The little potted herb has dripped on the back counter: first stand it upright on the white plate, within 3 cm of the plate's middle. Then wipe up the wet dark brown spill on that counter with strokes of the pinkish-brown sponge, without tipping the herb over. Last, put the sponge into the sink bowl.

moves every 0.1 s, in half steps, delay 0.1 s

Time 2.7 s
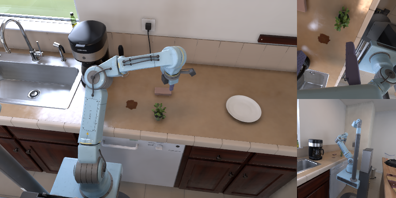C550 R529691426505599511539509408072e450669420

hold
B500495500
B500483500
B500471500
B500469500
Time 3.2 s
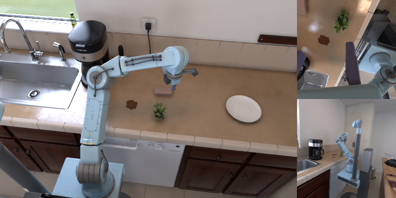C550 R533691426505599511539509408072e453669420

B500480500
hold
hold
hold
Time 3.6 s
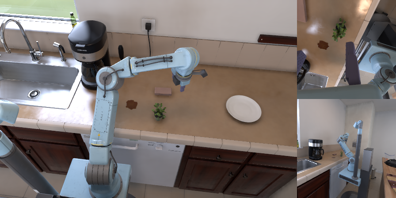C550 R541691425505599511539509408072e462669419

hold
hold
R498504499503498499500
R498508499504494495500
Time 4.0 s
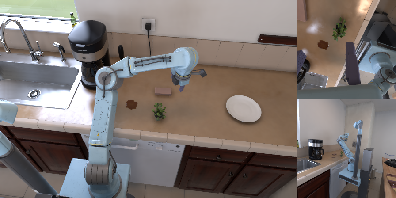C550 R540691425505599512539509408072e461669419

R496516500509488491500
R494524499512482488500
R493528497518478486500
R493530497519476483500
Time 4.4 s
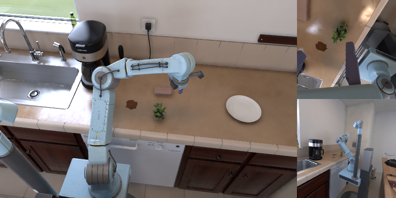C550 R539695425510597520550513414072e457670420

R491534496519474483500
R490534497519474483500
R490534497521476484500
R490534497521476484500
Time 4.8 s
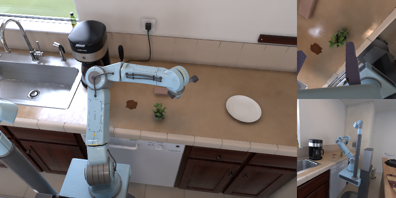C550 R537703424517591538567518428072e451670421

R490534497519474483500
R490532497519474483500
R489532499519474485500
R488534497521474484500
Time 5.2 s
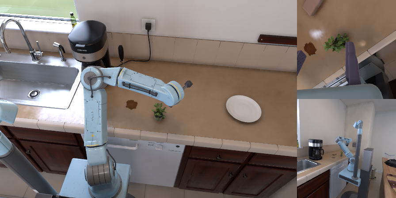C550 R535710424519582554582518445072e447668418

R489534495521474484500
R488532497519476483500
R488532497519476483500
R487532496519474485500
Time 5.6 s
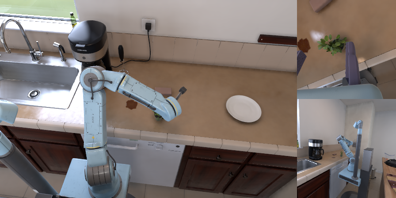C550 R533718423517570570593513465072e448662411

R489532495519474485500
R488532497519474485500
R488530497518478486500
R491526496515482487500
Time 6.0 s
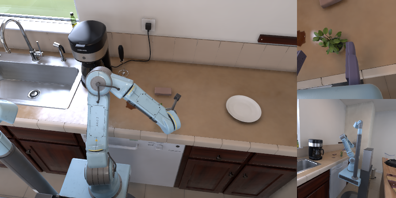C550 R530725423509556582599505485072e456655402

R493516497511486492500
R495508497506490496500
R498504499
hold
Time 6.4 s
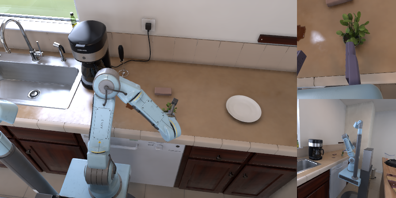C550 R529728422505550587600500494072e464653397

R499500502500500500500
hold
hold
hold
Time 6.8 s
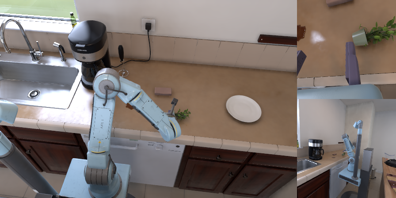C550 R528728422505550587600500495072e464653397

hold
R508508497
R518518495
R534532494
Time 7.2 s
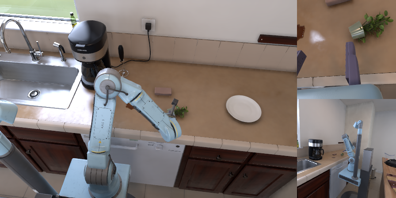C550 R530729422505550586600500495072e465653397

R548546492e570538534
R564560491e588552538
R569566491e595556533
R567564490
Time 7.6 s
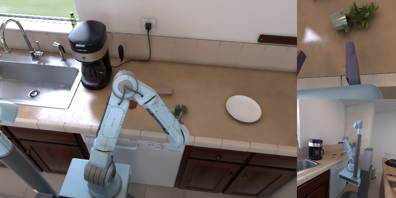C550 R541740420505550586600500495072e480661403

R559560497
R540552515
R521542535
R505530545
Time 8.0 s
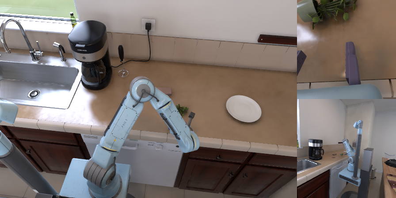C550 R552752422504550587600500495072e496673408

R499524544
R497514534
R496506522
R497502512
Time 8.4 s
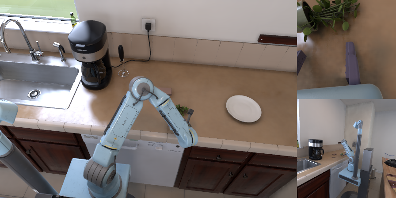C550 R552756431504550587600500495072e495679415

hold
hold
hold
R499490497
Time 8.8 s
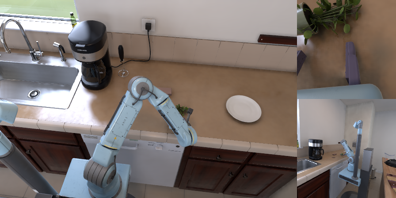C550 R552757432505550587600500495072e494679416

R501476494500502500500
R500458491497504501500e474478494
R500446491496510503500
R501450494492518507500
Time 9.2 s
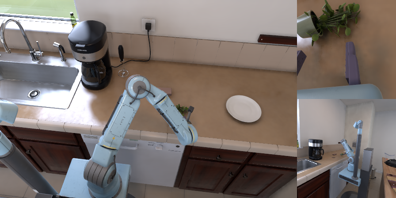C550 R552750430506551586600501492072e491676415

R502462496489526510500
R504472502489530510500
R504476502489532510500
R504478502488532512500
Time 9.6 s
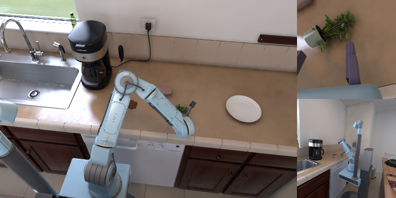C550 R552742429519559579596507472072e479673418

R500482504488530512500
R503484504488532512500e448532539
R503486504488532512500e451538541
R502488505488532512500
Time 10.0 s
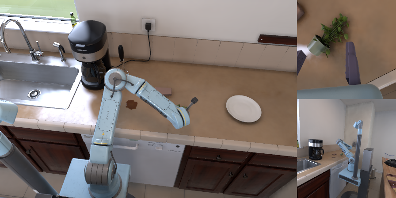C550 R553738430530568567585512449072e467678426

R500488504488532512500
R500488504486532511500
R501488503488532512500
R500490504489532510500
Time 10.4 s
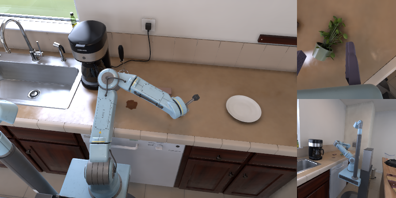C550 R553736431538577551570513429072e459686433

R501490503488532512500
R500490504488532512500
R499490502488532512500
R498490504488530512500
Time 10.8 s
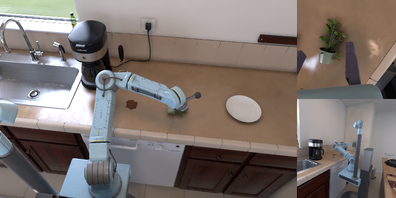C550 R553733431541585534549511413072e454693438

R498490504488530512500
R498492504488532512500
R498492504488530512500
R498492504489526510500
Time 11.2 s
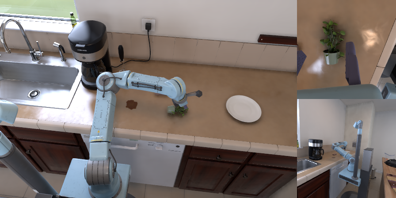C550 R552731432539591516526505404072e454699441

R499492502491522509500
R499496502495516506500
R500496500496512505500
hold
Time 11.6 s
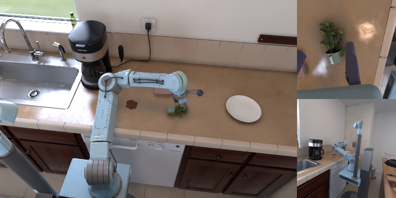C550 R552730432535594504511501401072e456702442

hold
R500500500500500500500
hold
R499500502
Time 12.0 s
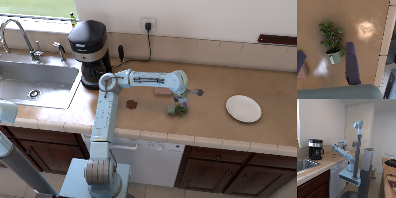C550 R552730433534594503510500400072e456702442

R497504501500500504500
R492508503499500511500e510496498
R489512504498500517500
R485516504498500523500
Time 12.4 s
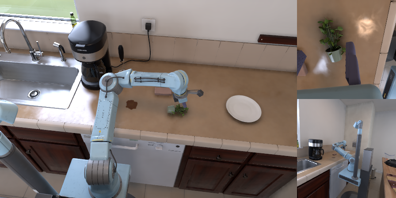C550 R551731433529596503510500400072e457702442

R480522504496500531500
R477526507496498536500
R475526506497498539500
R476524504497500539500
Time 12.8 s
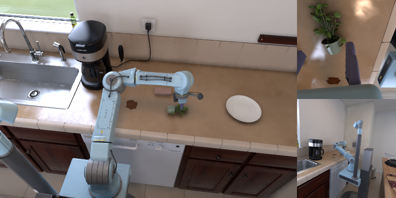C550 R547736434506600500511499401072e462696439

R475524506495500538500
R474524508496500536500
R475522506498500537500
R478524505497500539500
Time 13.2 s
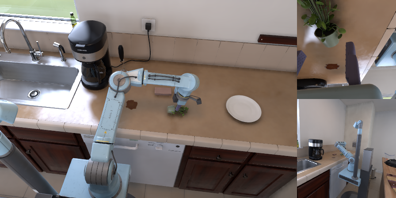C550 R541741435478597497511499401072e470691434

R478524505496500536500
R477526507497500534500
R480530506499500530500
R487536505498500523500
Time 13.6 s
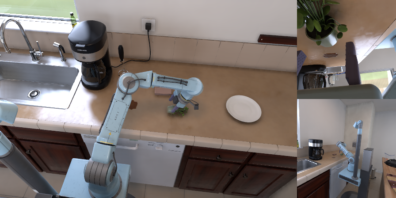C550 R536746437453588494512500401072e479689430

R491544505498500513500
R496546505
R499536506
R500524504
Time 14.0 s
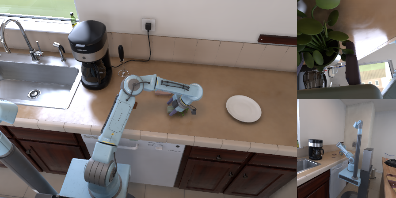C550 R534756438446584493512500401072e483694432

R501512503
R499504502
hold
hold
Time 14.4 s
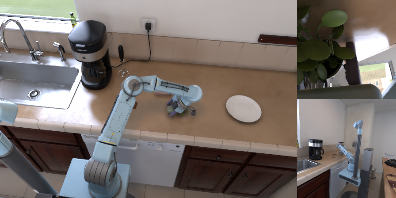C550 R534758438446584493512500401072e483696433

R504496500
R507494499
R507492499
R506492501
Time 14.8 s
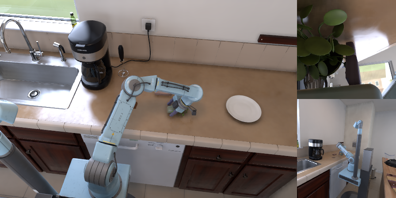C550 R535757438446584494512500401072e484696433

hold
hold
hold
R500500500500500500466
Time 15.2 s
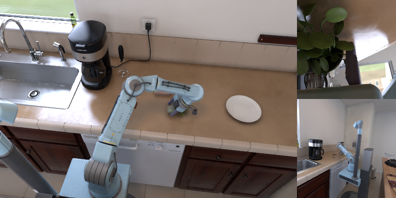C550 R536756439446584494512500401072e485695432

hold
hold
hold
hold
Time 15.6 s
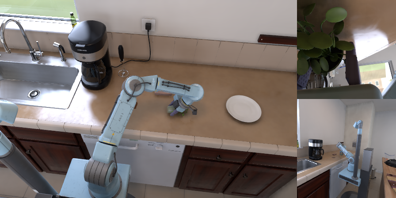C550 R536756439446584494512500401049e485695432

hold
hold
hold
hold
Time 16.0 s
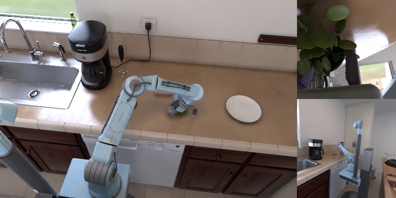C550 R536756439446584494512500401047e485695432

hold
R500490500
R503476499
R509456500502500496500
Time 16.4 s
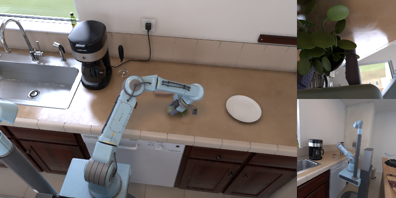C550 R536755439446584493512500401047e485695432

R520446501503498490500
R539458503504496482500
R556476505506494474500
R568488506509492469500
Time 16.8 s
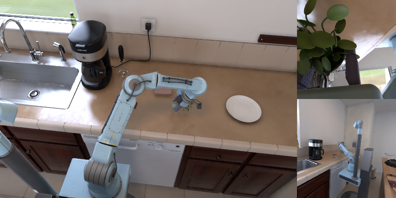C550 R542745439455589495514501401047e485690429

R573494506508490466500
R575498505508492464500
R577496506509492462500
R577494506509490462500
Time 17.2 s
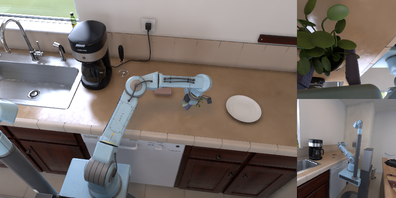C550 R558744440479598498520503402047e488695431

R577496506508490464500
R579496507511492463500
R581496508511492463500
R581496508511490463500
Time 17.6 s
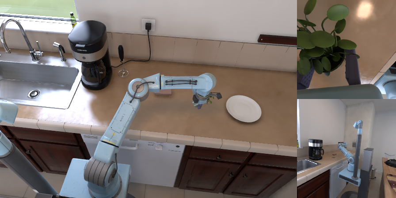C550 R575743442505600505527503404047e491700432

R583496507511490463500e521532503
R583496507513490464500
R585498508513490464500
R585496508513490464500
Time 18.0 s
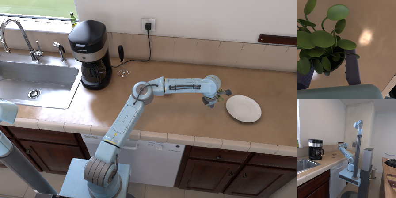C550 R593742443530594514535503406047e497706432

R590498508515490465500
R591500509515490465500
R591500509515488465500e544532483
R593500509517488466500e547534476
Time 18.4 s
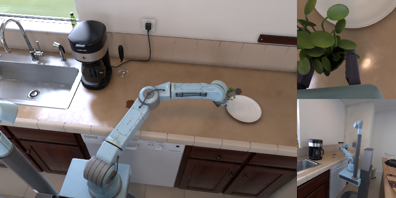C550 R613742445551582526543502410047e505712429

R596502509518488467500e556530467
R596502509518488467500e559532460
R591500509518488467500e564532455
R585506508517488470500e560538449
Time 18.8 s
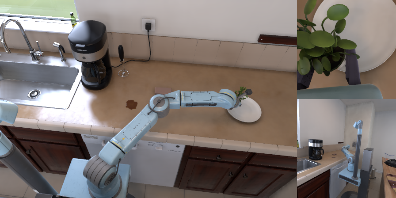C550 R633742448566563541551502414047e517719422

R577516506513490473500
R554536504510494480500
R529548501508496488500
R511544501
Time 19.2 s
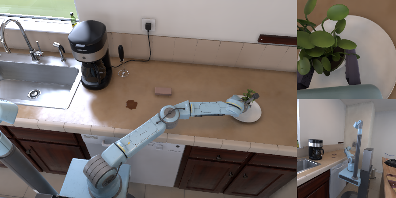C550 R647747449573548550556500417047e529727411

R504532500
R500516500
hold
hold
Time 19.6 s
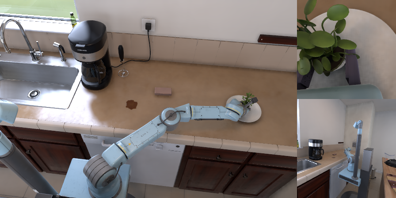C550 R648753449573546551557500418047e530731411

hold
R500500500
R500502500
R500504500
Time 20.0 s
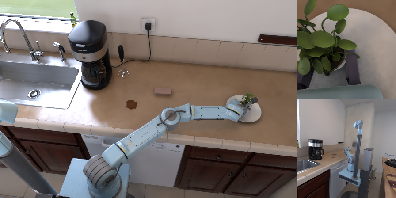C550 R648753449573546551557500418047e530731411

R500506500
R500506500
R500504500
R500504500
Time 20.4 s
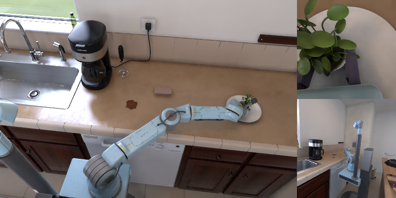C550 R648754449573546551557501418047e530731411

R500506500
R500500500
hold
hold
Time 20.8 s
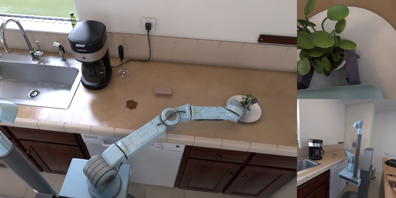C550 R648754449573546551557501418047e530731411

hold
hold
hold
R500500500500500500525
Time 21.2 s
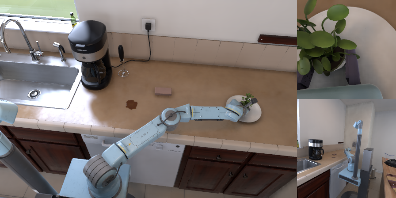C550 R648754449573546551557501418047e530731411

hold
hold
hold
hold
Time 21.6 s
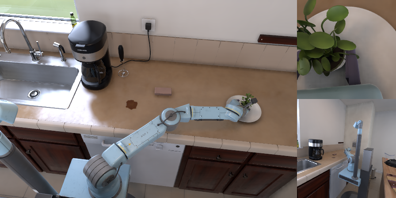C550 R648754449573546551557501418072e530731411

hold
hold
hold
R501500498
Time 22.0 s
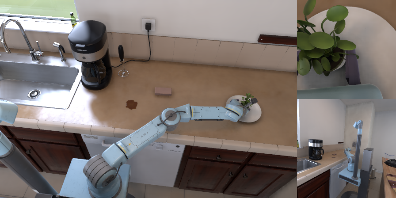C550 R648754449573546551557501418072e530731411

R503500495
R503500495
hold
hold
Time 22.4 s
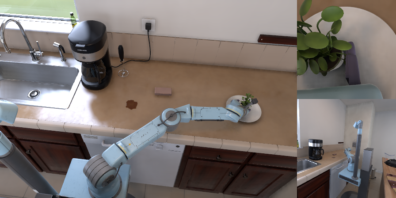C550 R648754448573546551557501418072e530731410

R495494493
R483486485
R465474476
R450464465499502497500
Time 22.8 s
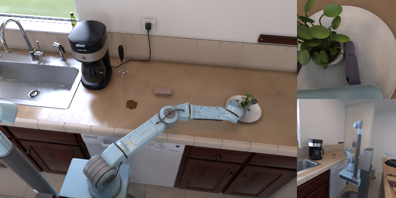C550 R646752446573546551557501418072e528729413

R440456458500508496500e433456556
R436454458501516494500e426460557
R445458467503524490500e423472554
R453462473502532486500e426486551
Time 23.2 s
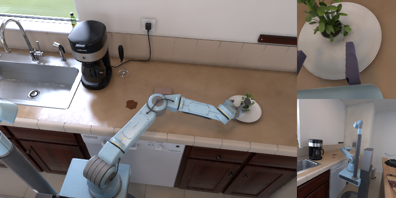C550 R633743437578542545550499414072e514720425

R461472479503534484500e431502547
R466474483503536484500e438508541
R469476487502536486500e441510536
R469476491502536486500e446506529
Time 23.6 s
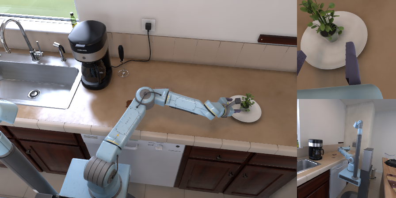C550 R625736433591532525527498404072e499719435

R464480496503536488500e442488523
R458480500504534491500e445462513
R460486509502526496500e455440501
R467494517500518504500e473418482
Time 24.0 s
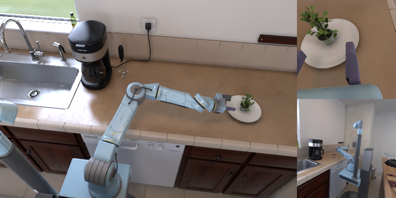C550 R616732433597525502502499400072e487716440

R470500521500512509500
R467498522502510510500
R467500531501506512500
R467500537501502516500
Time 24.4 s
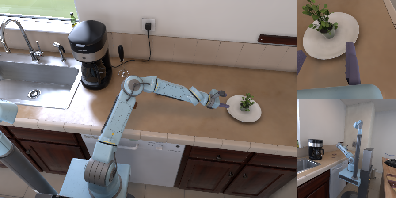C550 R610732437595531493493500400072e484696433

R466504539502500519500
R467502537502500519500
R459508547502500523500
R446510561503500530500
